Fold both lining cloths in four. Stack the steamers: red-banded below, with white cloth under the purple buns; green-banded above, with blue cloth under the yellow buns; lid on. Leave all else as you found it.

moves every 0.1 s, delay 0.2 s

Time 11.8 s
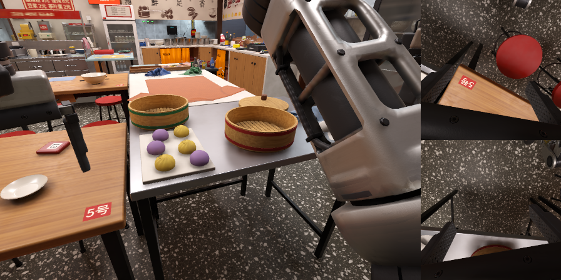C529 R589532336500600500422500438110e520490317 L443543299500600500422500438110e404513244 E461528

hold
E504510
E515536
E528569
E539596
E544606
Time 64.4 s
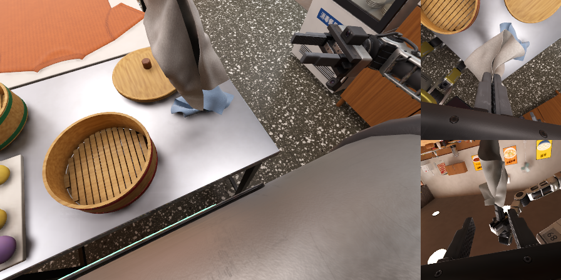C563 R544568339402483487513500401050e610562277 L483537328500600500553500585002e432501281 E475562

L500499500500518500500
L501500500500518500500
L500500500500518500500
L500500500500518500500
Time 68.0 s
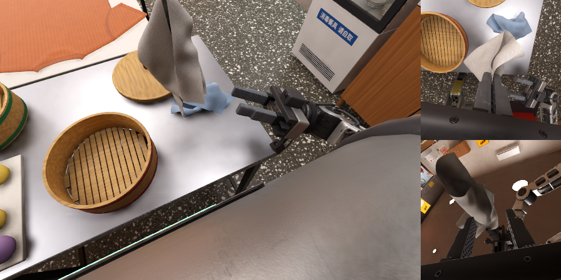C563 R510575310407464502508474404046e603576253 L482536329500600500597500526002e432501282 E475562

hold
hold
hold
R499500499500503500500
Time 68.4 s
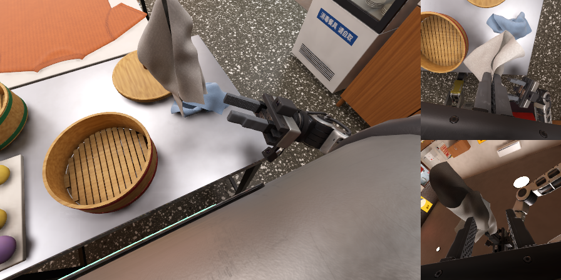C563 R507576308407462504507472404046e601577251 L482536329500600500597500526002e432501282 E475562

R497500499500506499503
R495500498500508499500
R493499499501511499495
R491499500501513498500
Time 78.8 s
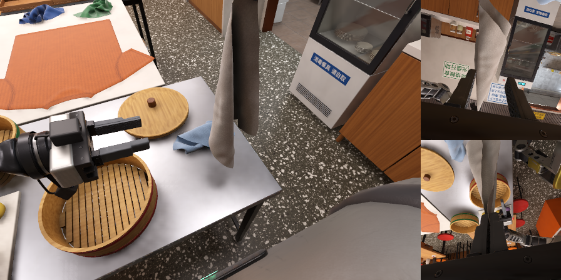C552 R512524325454586479542501409002e597496302 L471569306589517542457500590045e382563223 E476551

hold
hold
hold
hold
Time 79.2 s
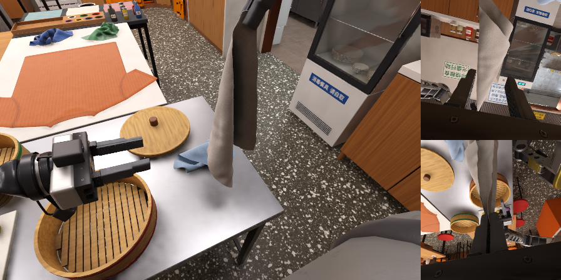C549 R512525324454586479542501409002e597497301 L471570306589517542458500591045e382564223 E476548

hold
hold
hold
hold
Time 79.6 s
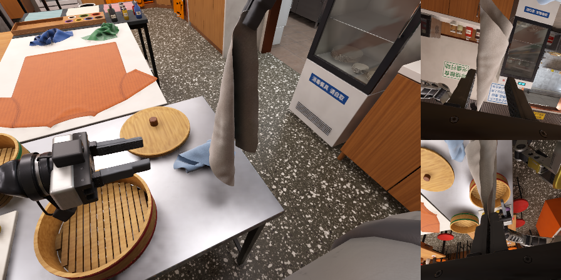C549 R512525324454586479542501409002e597497301 L471570306589517542458500591045e382564223 E476548

hold
hold
hold
hold
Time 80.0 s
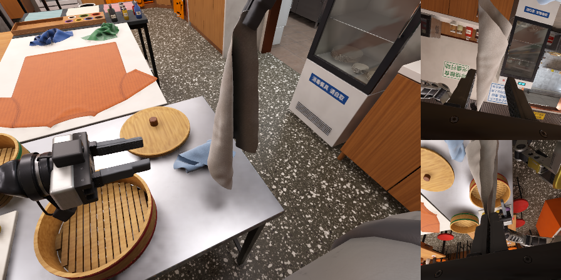C549 R512525324454586479542501409002e597497301 L471570306589517542458500591045e382564223 E476548

hold
hold
hold
hold
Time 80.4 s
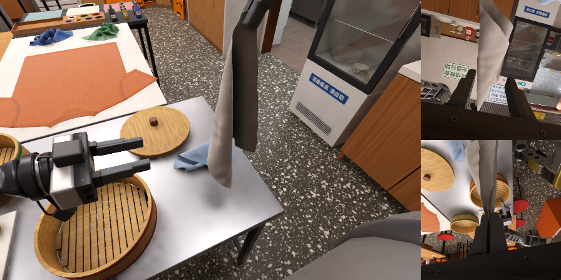C549 R512525324454586479542501409002e597497301 L471570306589517542458500591045e382564223 E476548

hold
hold
hold
hold
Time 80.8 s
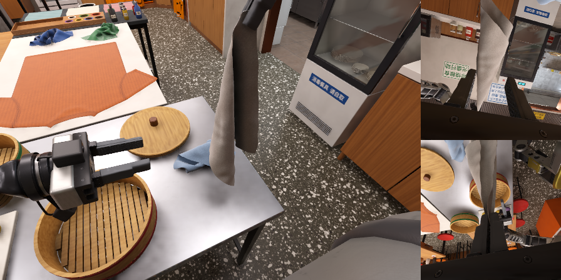C549 R512525324454586479542501409002e597497301 L471570306589517542458500591045e382564223 E476548

hold
hold
hold
R500500500500497499500
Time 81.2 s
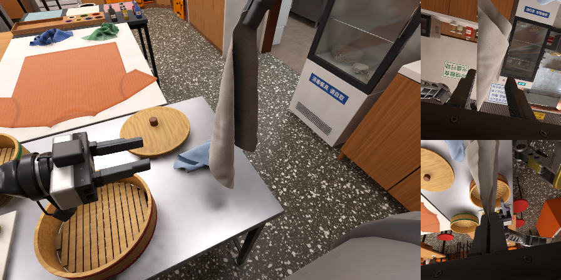C549 R512525324454586479542501409002e597497301 L471570306589517542458500591045e382564223 E476548

R500500500501493498500
R499501501502489497500e491497507
R499501501503487496500
R500501501504485496500
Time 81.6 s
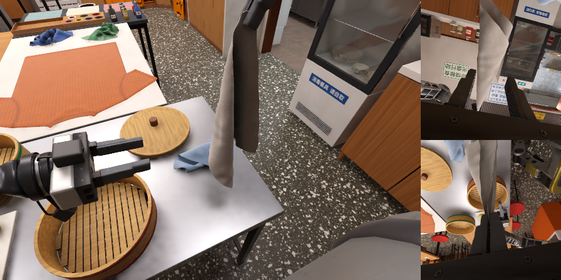C549 R512525325457588477548501412002e596496302 L471570306589517542458500591045e382564223 E476548

R500500501504484496500
R500501501504483495500
R500501501504483495500
R501501501504483496500
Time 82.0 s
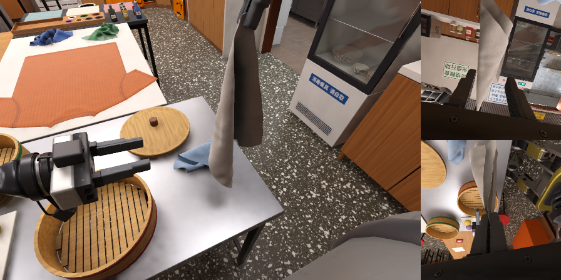C549 R512526325469591474567501426002e591494305 L471570306589517542458500591045e382564223 E476548

R501501500504483496500e488497506
R501501500505484496500
R501501501506484497500
R500501501506483498500
